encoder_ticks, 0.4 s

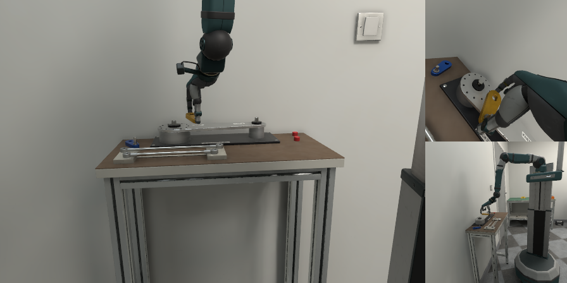R joints 55 74 96 -34 6, 404 -463 944, 13 -8 -99, 50 -86 13, 54, tips 15 -3 125, 15 87 126, 6 45 63. Torso joints 936. Base. Camera 154 378 1083, 22 -94 -25, -98 -22 -2
2676,2889,3139,1657,2113,54,15,-3,125,15,87,126,6,45,63,936,0,0,2048

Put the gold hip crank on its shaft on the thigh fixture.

2631,2896,3004,1871,2123,39,15,9,127,16,74,126,6,45,63,936,0,0,2048
